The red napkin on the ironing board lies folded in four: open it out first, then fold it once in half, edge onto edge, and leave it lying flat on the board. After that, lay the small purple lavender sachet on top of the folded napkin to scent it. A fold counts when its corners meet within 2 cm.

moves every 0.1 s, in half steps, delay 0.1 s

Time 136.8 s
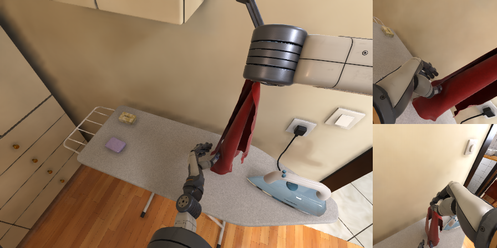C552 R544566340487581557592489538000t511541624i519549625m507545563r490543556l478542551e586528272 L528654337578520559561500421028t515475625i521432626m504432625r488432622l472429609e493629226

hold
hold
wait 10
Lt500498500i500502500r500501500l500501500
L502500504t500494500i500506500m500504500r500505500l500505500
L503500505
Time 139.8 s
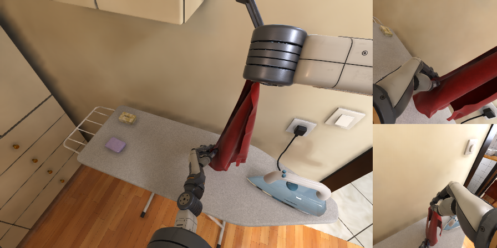C552 R544566340487581557592489538000t511541624i519549625m507545563r490543556l478542551e586528272 L529654338578520559561500421000t515459625i522448626m504450625r488453622l473451609e493629227

Lt502480493
hold
Lt502480493i499513495
hold
hold
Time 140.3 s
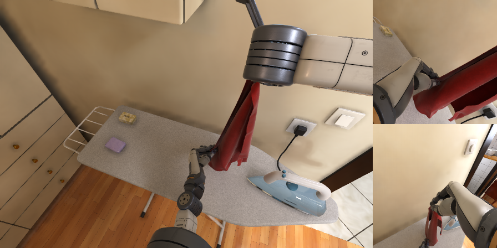C552 R544566340487581557592489538000t511541624i519549625m507545563r490543556l478542551e586528272 L529654338578520559561500421000t514458626i521447626m504450626r488453622l473451609e493629227

hold
hold
hold
hold
hold
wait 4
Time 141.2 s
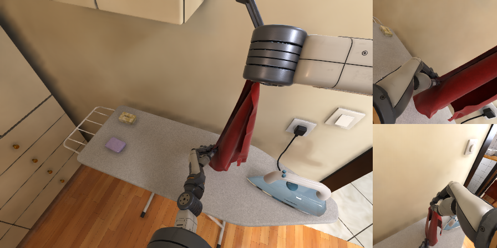C552 R544566340487581557592489538000t511541624i519549625m507545563r490543556l478542551e586528272 L529654338578520559561500421000t514458626i521447626m504450626r488453622l473451609e493629227

hold
hold
R500500494497488500500 L481496494500516500500
R499500489496474499500 L463492488500532500500
R498498485496468499500 L451486486500536503500
R498500485496468499500 L448482486497534506500
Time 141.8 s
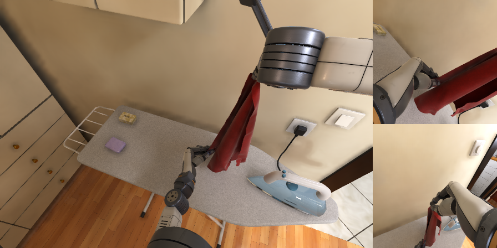C552 R543566338480582553586489550000t510541624i519549625m507545563r490543556l478542551e591528272 L524652336586521547548500412000t514458626i521447626m504450626r488453622l473451609e480627230

R501500484496466499500 L446474489495528512500
R501500484496464502500 L443466492495524517500
R501498484496466502500 L442460493496520523500
R499500486497470500500 L442456493496516526500
R498500485497470500500e539504487 L445454496497514527500
